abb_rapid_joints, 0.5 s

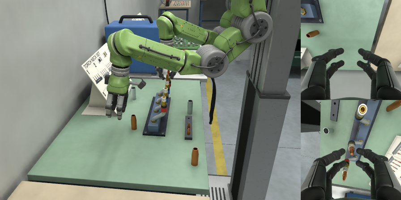R joints -25 -39 52 101 116 153 125, 318 -88 188, -1 0 -100, 96 27 -1, 26, tips 18 -21 146, 18 21 146, -18 21 146, -18 -20 146. L joints 17 -23 60 74 137 129 27, 469 305 199, 17 0 -99, 0 100 0, 34, tips 18 25 147, 18 -25 146, -18 -25 146, -18 25 146. Torso joints 846. Base. Camera 230 1089 652, 13 -88 -45, -99 -13 -3
T_ROB_R: MoveAbsJ [-24.7,-38.6,52.0,101.0,115.6,153.1,124.8], vmax, fine, tool0;
T_ROB_R: g_MoveTo 26.0;
T_ROB_R: Set_thumb [18.2,-20.6,146.4];
T_ROB_R: Set_index [18.4,21.3,146.3];
T_ROB_R: Set_middle [-18.4,20.5,146.3];
T_ROB_R: Set_ring [-18.4,-20.3,146.4];
T_ROB_L: MoveAbsJ [17.4,-22.6,60.3,74.4,136.6,129.2,26.9], vmax, fine, tool0;
T_ROB_L: g_MoveTo 34.4;
T_ROB_L: Set_thumb [18.4,25.2,146.6];
T_ROB_L: Set_index [18.4,-25.2,146.3];
T_ROB_L: Set_middle [-18.4,-25.0,146.3];
T_ROB_L: Set_ring [-18.4,24.8,146.4];
Set_torso [846.5];
Set_base [0.0,0.0,0.0];

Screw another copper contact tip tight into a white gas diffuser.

T_ROB_R: MoveAbsJ [-25.0,-41.7,60.3,93.1,121.3,146.2,92.7], vmax, fine, tool0;
T_ROB_R: Set_thumb [18.2,-21.1,146.1];
T_ROB_R: Set_index [18.4,21.2,146.4];
T_ROB_R: Set_middle [-18.4,19.8,146.3];
T_ROB_R: Set_ring [-18.4,-20.2,146.1];
T_ROB_L: MoveAbsJ [17.4,-22.6,60.1,74.5,136.8,129.0,27.0], vmax, fine, tool0;
T_ROB_L: Set_thumb [18.3,25.5,146.5];
T_ROB_L: Set_index [18.4,-25.1,146.3];
T_ROB_L: Set_middle [-18.4,-24.2,146.2];
T_ROB_L: Set_ring [-18.4,24.3,146.3];
Set_torso [847.5];
Set_base [0.0,-0.2,0.0];
